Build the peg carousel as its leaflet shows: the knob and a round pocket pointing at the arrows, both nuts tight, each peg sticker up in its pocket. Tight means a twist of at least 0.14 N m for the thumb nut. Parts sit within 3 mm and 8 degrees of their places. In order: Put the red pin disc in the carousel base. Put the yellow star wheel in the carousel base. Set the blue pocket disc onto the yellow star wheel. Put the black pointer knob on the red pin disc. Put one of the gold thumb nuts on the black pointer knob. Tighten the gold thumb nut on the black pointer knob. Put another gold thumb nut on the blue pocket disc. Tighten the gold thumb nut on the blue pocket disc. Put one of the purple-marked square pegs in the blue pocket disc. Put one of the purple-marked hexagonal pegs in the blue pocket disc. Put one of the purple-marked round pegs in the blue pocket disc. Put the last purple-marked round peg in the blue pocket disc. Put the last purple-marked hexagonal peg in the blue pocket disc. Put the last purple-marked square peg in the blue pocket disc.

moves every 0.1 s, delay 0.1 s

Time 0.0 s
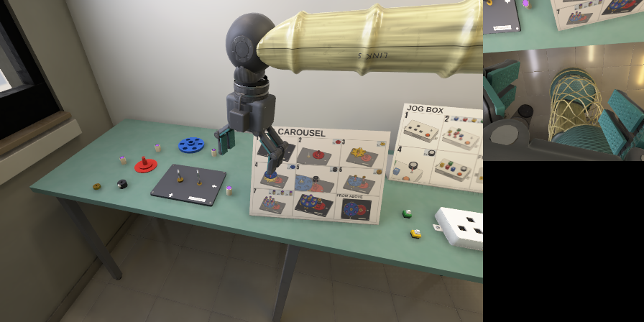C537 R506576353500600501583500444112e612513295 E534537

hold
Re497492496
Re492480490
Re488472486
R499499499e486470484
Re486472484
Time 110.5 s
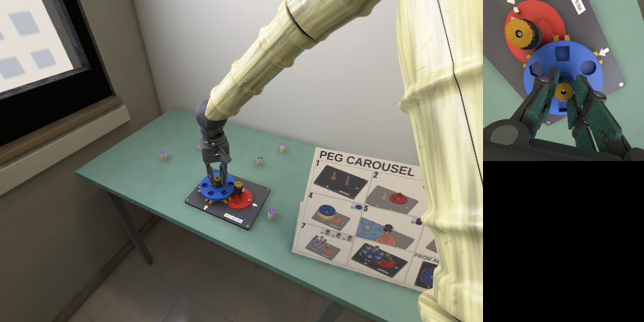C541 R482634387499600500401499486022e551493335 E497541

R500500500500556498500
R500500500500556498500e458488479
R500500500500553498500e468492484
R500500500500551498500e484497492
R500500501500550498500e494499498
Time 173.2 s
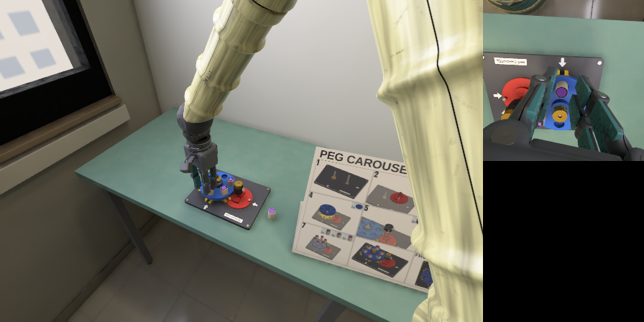C541 R476628374500600500424500565030e532479317 E497541

R548492491500484501500e558494502
R553495489500480500500e557494497
R558498488500477499500e559496495
R560504488500477499500e557500495
R559510489499478500500e553504497
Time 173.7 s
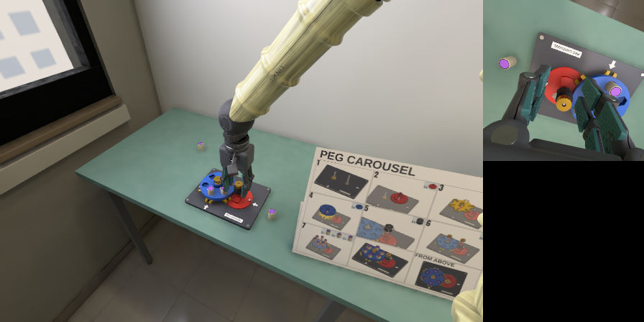C541 R502625368500600500407500537046e563476318 E497541

R547515490499482500500e540507500
R536518492500487499500e526508502
R522520495500492499500e509508507
R509521498500496499500e496508511
R501515500e492506510
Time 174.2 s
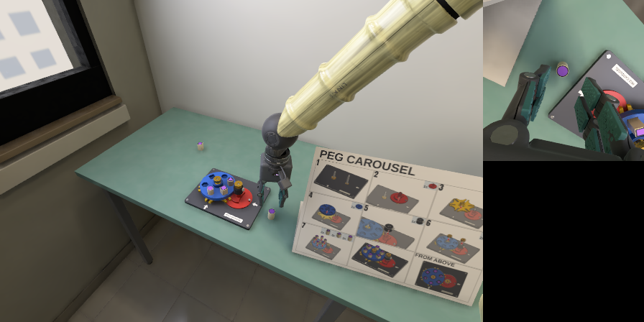C541 R525633364499600500400499508046e582480318 E497541

R499507500e494503504
Re497499500
R500499499
R499499500500500500489
R499502500500496500500
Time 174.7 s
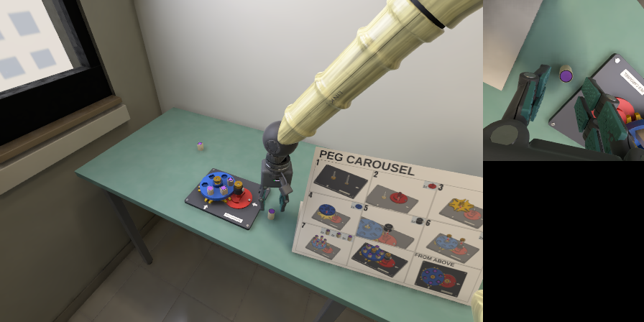C541 R526637364500600500400500507046e580481321 E497541

R499506500500491500500
R499508500500487500500
R498508501500484500500
R498509500500487500500
R499511500500492500500
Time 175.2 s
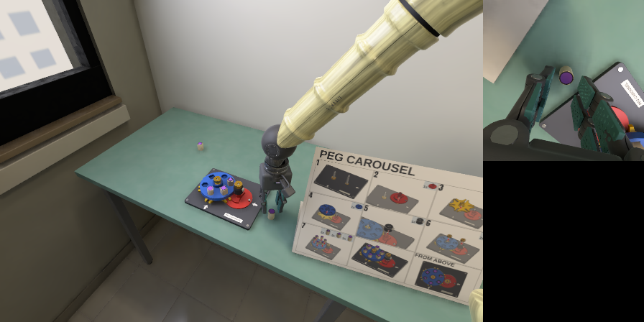C541 R525640364500600500401500489035e583485324 E497541

R499510500500496500500
R499508500
R500504500
hold
hold
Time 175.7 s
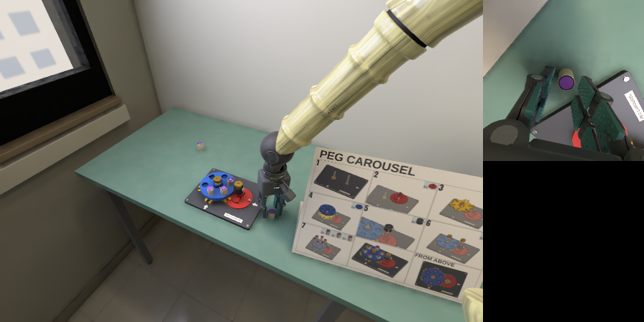C541 R525645364500600500402500481035e582488327 E497541

R500500500500500500476
hold
hold
hold
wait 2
R499487500
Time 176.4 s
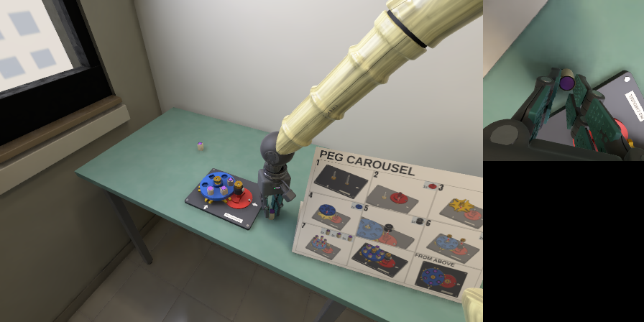C541 R525645364500600500402500481019e582488327 E497541

R499475500e512489485
R497470502e513488483
R493471506e511492487
R484471515e506496494
R476472522e499499500
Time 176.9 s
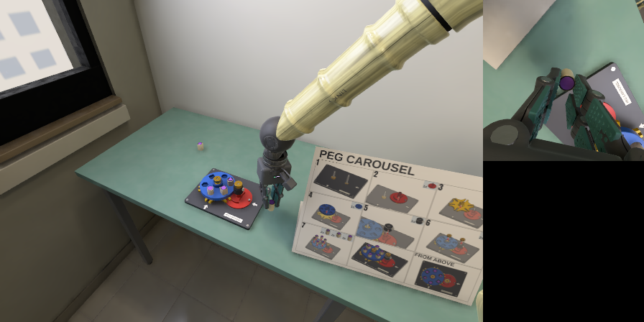C541 R523633365500600500402500481019e586483321 E497541

R471476526e491502506
R469482528e485505511
R466489531e479509516
R464495534e475513520
R460497537e471516522
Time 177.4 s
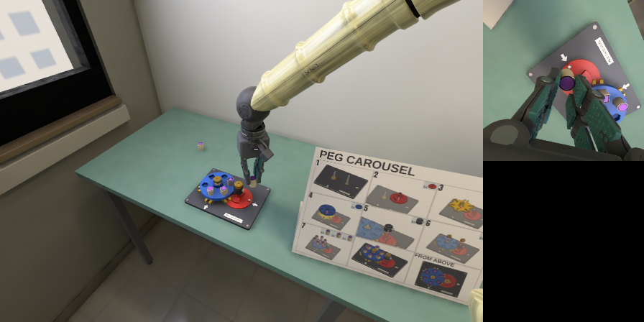C541 R506621381501600499402500481019e578487327 E497541

R458498539e468518523
R462500534e471518520
R471503527e476516516
R481510517e482513513
R490517509e488512511
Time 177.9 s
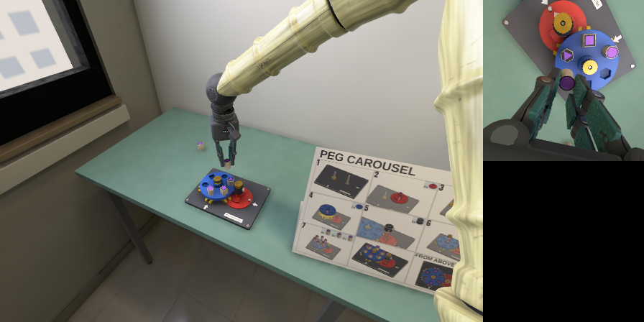C541 R489621398501600499402501481019e565495336 E497541

R496523504e492511509
R500523501e494510508
R500514500
R500504499
hold
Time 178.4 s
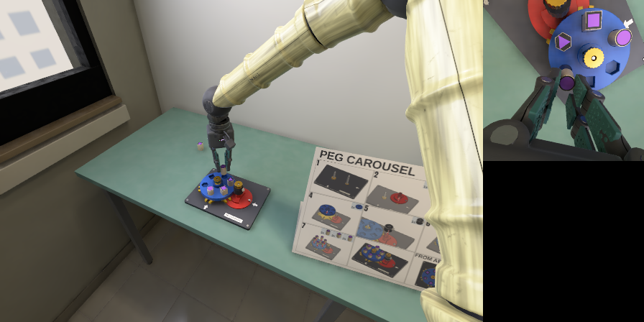C541 R486631400500600500402500481019e561500341 E497541

hold
hold
R500501500
R501502500
R502503500
R502503500
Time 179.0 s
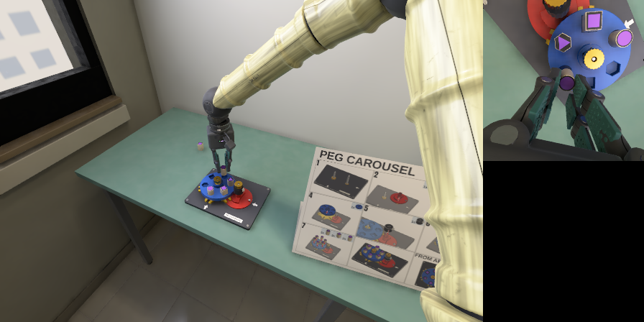C541 R486632400500600500402500481019e561501341 E497541

R501504500
R500504500
R500505500
R500505500
R500505499
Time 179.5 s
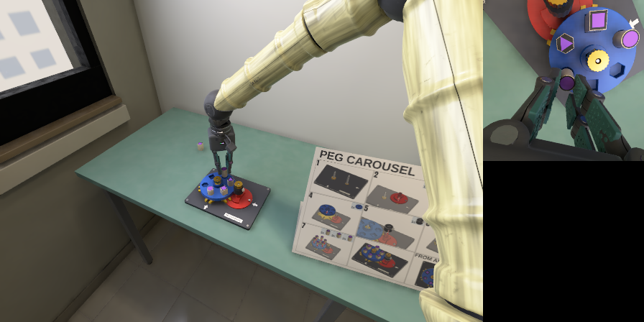C541 R487634400500600500402500481019e561502342 E497541

R500504499
R500504500
R500505500
R500505500
R499505500
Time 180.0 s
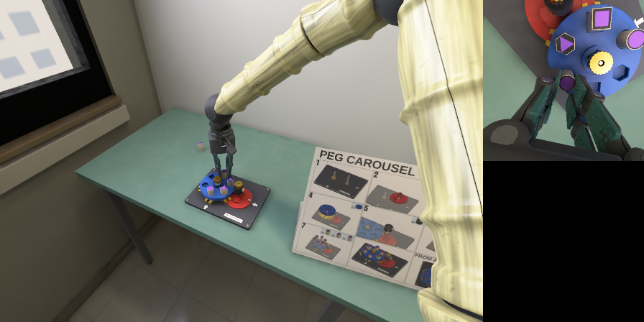C541 R487636400500600500402500481019e560503343 E497541

hold
R500502500
R500500500
hold
hold
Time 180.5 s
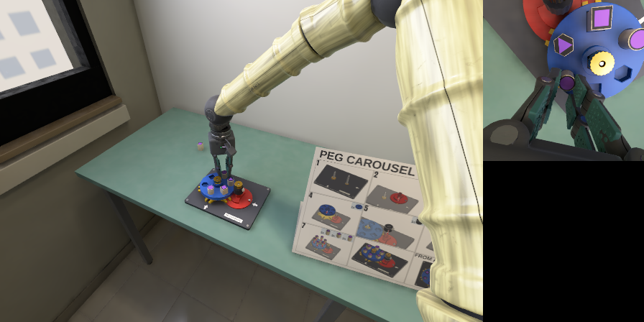C541 R486637400500600499402500481019e560504343 E497541

hold
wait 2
R500500500500500500510
R500500500500500500509
hold
hold
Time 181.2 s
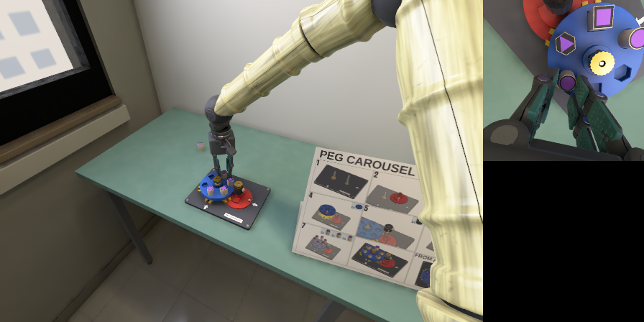C541 R486637400500600499402500481029e560504343 E497541

R500493500
R500481500
R502474499501499500517
R507475499501498501500
R516481498500496500500
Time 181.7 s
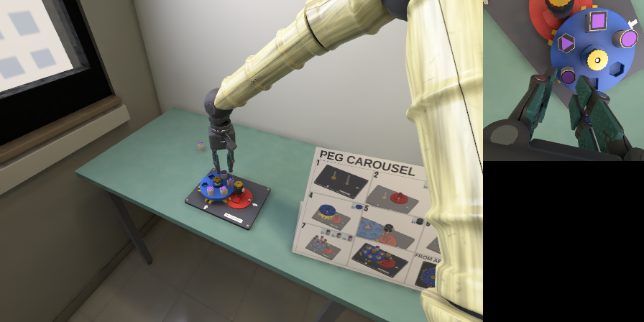C541 R487631400500600500402500481035e562500341 E497541

R530486498499494500500
R544490496499492500500e539493489
R555491495500490500500
R560492493500488500500
R561494493500487500500
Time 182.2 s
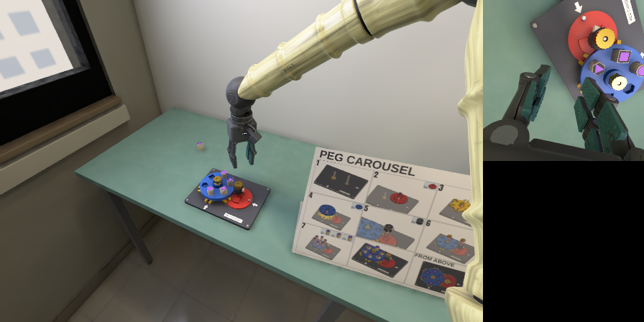C541 R506623399500600500405500468045e581496335 E497541

R562495493500486500500e556502480
R562496492499486499500e554504478
R562496491499485499500e554507476
R562498490500484500500e555510474
R562499489500484500500
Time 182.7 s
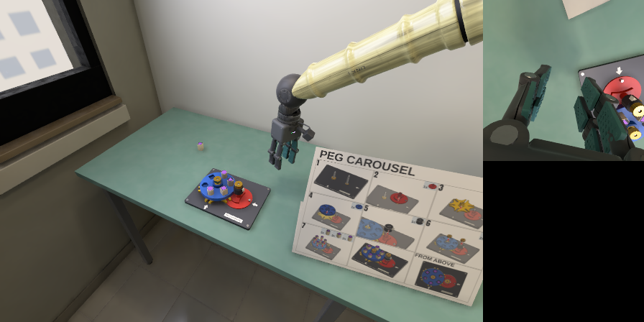C541 R539620394499600500417500445045e612498323 E497541

R562499489500484499500
R561500488499484499500
R561502487499484499500
R561503486500484499500
R561505485500485499500e543521462
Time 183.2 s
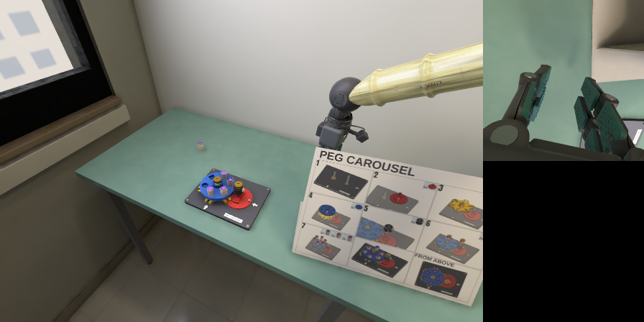C541 R576621387499600500440499420045e647510301 E497541

R560507484500486499500e540523462
R559510483500487499500e539527461
R557513481499487499500
R553516480499489499500
R545518483500491499500
